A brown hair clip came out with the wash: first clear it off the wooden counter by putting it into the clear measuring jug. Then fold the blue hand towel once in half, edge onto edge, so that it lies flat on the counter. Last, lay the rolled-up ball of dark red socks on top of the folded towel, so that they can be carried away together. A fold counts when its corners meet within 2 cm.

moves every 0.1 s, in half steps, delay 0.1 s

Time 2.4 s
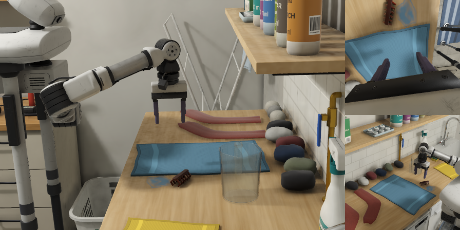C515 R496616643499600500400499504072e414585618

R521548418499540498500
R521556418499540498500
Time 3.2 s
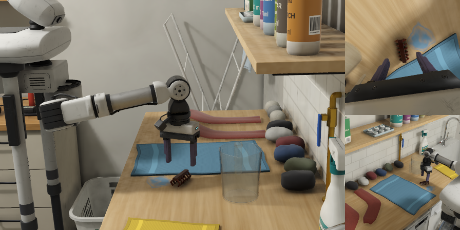C515 R502638616500600501412500547072e413595615

hold
hold
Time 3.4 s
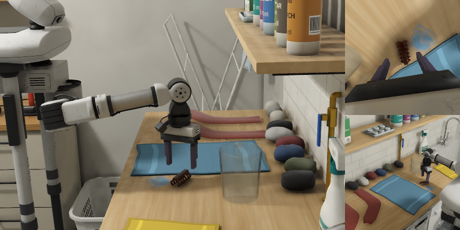C515 R502638615499600500412499548072e414595615

hold
R498522505500502500500
R496546509500504500500
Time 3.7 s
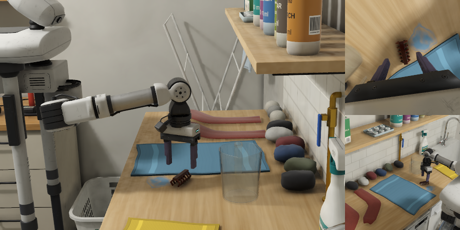C515 R502638616500600500412500548072e414595615

R497556508500504500500
R500548504500502500460
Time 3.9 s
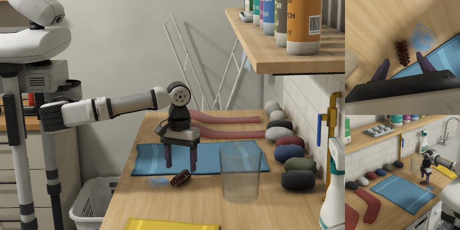C515 R501643617499600500413500549072e413597614

R499532503502502499460
R498514501502500499460
